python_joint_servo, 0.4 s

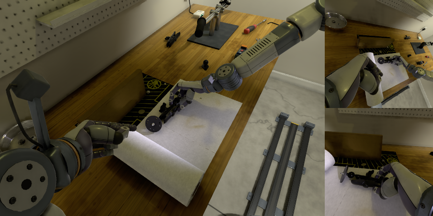R joints -67 137 40 104 -164 23 -35, 640 -165 21, 22 54 -81, 97 -21 13, 23, tips 16 27 124, 24 64 125, 7 65 125, -10 43 56, -22 42 51. L joints 67 29 -24 87 86 -99 69, 575 112 252, -39 -78 -50, -87 13 47, 0, tips 21 -44 80, 17 -48 124, 6 -44 75, -10 -40 66, -22 -39 60. Torso joints 654. Camera 388 234 560, 41 -51 -76, -82 -57 -6
right.servo_j([-1.162, 2.387, 0.692, 1.824, -2.860, 0.401, -0.608])
right.gripper.move(0.023)
right.move_thumb(0.016, 0.027, 0.124)
right.move_index(0.024, 0.064, 0.125)
right.move_middle(0.007, 0.065, 0.125)
right.move_ring(-0.010, 0.043, 0.056)
right.move_little(-0.022, 0.042, 0.051)
left.servo_j([1.172, 0.503, -0.413, 1.522, 1.494, -1.726, 1.201])
left.gripper.move(0.000)
left.move_thumb(0.021, -0.044, 0.080)
left.move_index(0.017, -0.048, 0.124)
left.move_middle(0.006, -0.044, 0.075)
left.move_ring(-0.010, -0.040, 0.066)
left.move_little(-0.022, -0.039, 0.060)
torso.move(0.654)

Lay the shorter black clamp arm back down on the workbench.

right.gripper.move(0.036)
right.move_thumb(0.016, 0.018, 0.124)
right.move_index(0.024, 0.073, 0.125)
right.move_middle(0.007, 0.073, 0.125)
right.move_ring(-0.010, 0.042, 0.057)
left.move_index(0.017, -0.047, 0.125)
left.move_little(-0.022, -0.038, 0.060)
